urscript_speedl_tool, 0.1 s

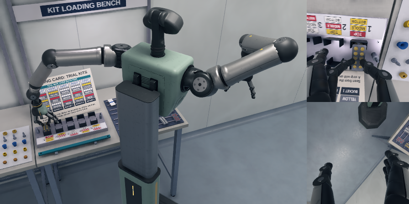R 488 913 1319, 0 100 0, -83 0 56, 126, tips 0 -75 145, 23 74 147, 0 74 147, -23 74 147. L -681 1227 1398, 7 100 2, -93 7 -37, 10, tips 0 13 145, 23 -79 145, 0 -15 147, -23 -78 145. Base. Camera 1312, 1 60 80, 100 -1 0

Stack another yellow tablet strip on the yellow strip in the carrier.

speedl(in_tool([-0.003, -0.003, 0.002, 0.00, 0.00, 0.00]), a=5) # right
rq_move(0) # right
set_thumb([0.000, 0.000, 0.000]) # right
set_index([0.000, 0.000, 0.000]) # right
set_middle([0.000, 0.000, 0.000]) # right
set_ring([0.000, 0.000, 0.000]) # right
speedl(in_tool([-0.002, -0.005, 0.000, 0.00, 0.00, 0.00]), a=5) # left
rq_move(255) # left
set_thumb([0.000, 0.000, 0.000]) # left
set_index([0.000, 0.000, 0.000]) # left
set_middle([0.000, 0.000, 0.000]) # left
set_ring([0.000, 0.000, 0.000]) # left
set_base([0.000, 0.000, 0.00])
